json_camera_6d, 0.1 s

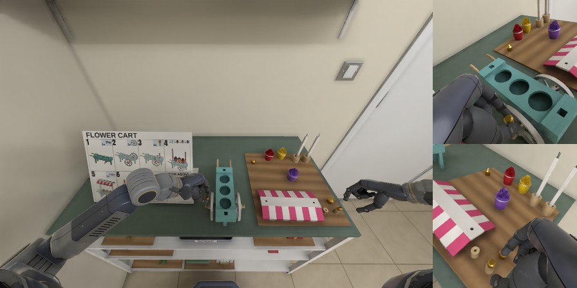R 491 213 541, -34 79 50, -39 -61 69, 17, tips 15 24 124, 15 69 125, 6 44 75, -10 40 66, -22 39 60. L -37 190 537, 39 77 50, -43 63 -64, 2, tips 15 -35 125, 16 -59 125, 7 -45 63, -10 -42 56, -22 -42 51. Base. Head 0 41. Camera 609, 0 -75 -66
{"right": {"position": [0.491, 0.213, 0.541], "rotation": [-0.852, -0.041, -0.521, -0.394, -0.607, 0.690], "gripper": 0.017, "thumb": [0.015, 0.024, 0.124], "index": [0.015, 0.069, 0.125], "middle": [0.006, 0.044, 0.075], "ring": [-0.010, 0.040, 0.066], "little": [-0.022, 0.039, 0.060]}, "left": {"position": [-0.037, 0.190, 0.537], "rotation": [0.814, -0.028, -0.580, -0.433, 0.634, -0.640], "gripper": 0.002, "thumb": [0.015, -0.035, 0.125], "index": [0.016, -0.059, 0.125], "middle": [0.007, -0.045, 0.063], "ring": [-0.010, -0.042, 0.056], "little": [-0.022, -0.042, 0.051]}, "base": [0.000, 0.000, 0.000], "head": [0.000, 0.721]}

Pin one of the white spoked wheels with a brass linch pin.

{"right": {"position": [0.480, 0.216, 0.548], "rotation": [-0.849, -0.033, -0.528, -0.401, -0.611, 0.683], "gripper": 0.017, "thumb": [0.015, 0.024, 0.124], "index": [0.015, 0.069, 0.125], "middle": [0.006, 0.044, 0.074], "ring": [-0.010, 0.040, 0.066], "little": [-0.021, 0.039, 0.060]}, "left": {"position": [-0.037, 0.198, 0.543], "rotation": [0.815, -0.028, -0.579, -0.433, 0.635, -0.640], "gripper": 0.000, "thumb": [0.017, -0.046, 0.121], "index": [0.017, -0.049, 0.122], "middle": [0.007, -0.045, 0.063], "ring": [-0.010, -0.043, 0.056], "little": [-0.022, -0.042, 0.050]}, "base": [0.000, 0.000, 0.000], "head": [0.000, 0.722]}
